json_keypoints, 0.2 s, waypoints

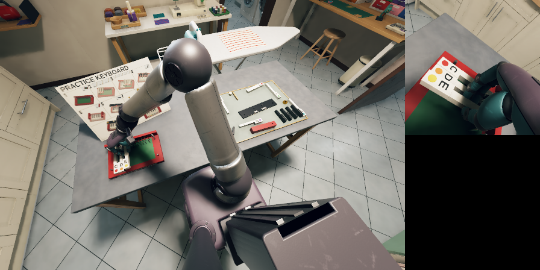R 376 393 59, -8 3 -100, -5 100 4, 10, tips 15 33 124, 24 58 126, 6 58 125, -10 43 58, -21 41 52. Base. Head -20 60. Camera 4 132 666, 47 -18 -87, -35 -94 0
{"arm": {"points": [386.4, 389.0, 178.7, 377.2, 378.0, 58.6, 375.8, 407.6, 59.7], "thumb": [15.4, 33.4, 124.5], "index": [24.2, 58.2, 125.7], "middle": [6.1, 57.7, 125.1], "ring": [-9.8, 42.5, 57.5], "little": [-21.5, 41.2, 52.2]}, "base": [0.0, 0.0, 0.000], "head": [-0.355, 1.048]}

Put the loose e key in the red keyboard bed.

{"arm": {"points": [386.3, 390.7, 171.8, 376.8, 384.0, 51.9, 376.1, 403.9, 52.6], "thumb": [15.4, 40.4, 122.5], "index": [23.8, 55.2, 124.7], "middle": [5.9, 54.5, 123.9], "ring": [-9.8, 41.9, 58.4], "little": [-21.0, 40.6, 53.2]}, "base": [0.0, -0.1, 0.000]}
